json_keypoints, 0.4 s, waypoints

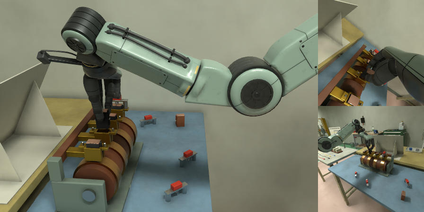R 741 -132 1030, 1 -3 -100, 1 -100 3, 15, tips 19 39 149, 31 73 150, 8 73 149, -13 51 67. Base. Camera 528 546 1332, 8 -92 -38, -100 -8 -1
{"arm": {"points": [740.3, -129.4, 1150.1, 741.4, -114.9, 1029.7, 741.6, -150.0, 1030.6], "thumb": [19.4, 38.7, 148.9], "index": [30.7, 72.9, 150.1], "middle": [7.9, 73.0, 149.4], "ring": [-13.5, 51.3, 67.5]}, "base": [0.0, 0.0, 0.000]}

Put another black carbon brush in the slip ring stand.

{"arm": {"points": [739.3, -133.7, 1143.2, 742.2, -122.8, 1023.3, 742.0, -142.9, 1023.1], "thumb": [20.8, 52.7, 145.2], "index": [29.7, 66.5, 148.3], "middle": [7.2, 66.3, 146.7], "ring": [-13.4, 50.5, 68.0]}}
